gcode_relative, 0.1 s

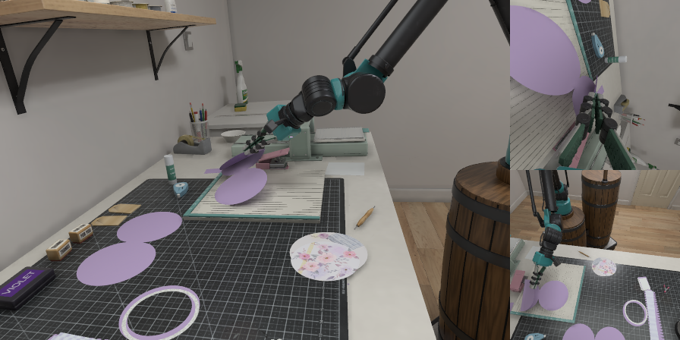R 687 576 116, 73 38 -57, 61 1 79, 1. Camera -149 1057 395, 81 -48 -34, -53 -84 -9

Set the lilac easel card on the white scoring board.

G91 G1 X-3.7 Y-4.5 Z-10.1 A0.0 B0.0 C0.0 S0.0
